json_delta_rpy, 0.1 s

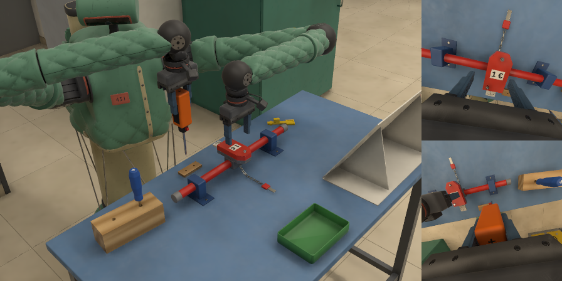R 606 13 290, -1 1 -100, 30 -95 -1, 42. L 611 195 132, -1 0 -100, 30 -96 -1, 74. Base. Camera 1709 -430 959, -75 36 -56, 46 89 -5

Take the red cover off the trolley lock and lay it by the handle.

{"right": {"position": {"x": -0.5, "y": -1.6, "z": 0.0}, "grip": 0.29}, "left": {"position": {"x": 0.3, "y": -2.2, "z": -0.4}}}
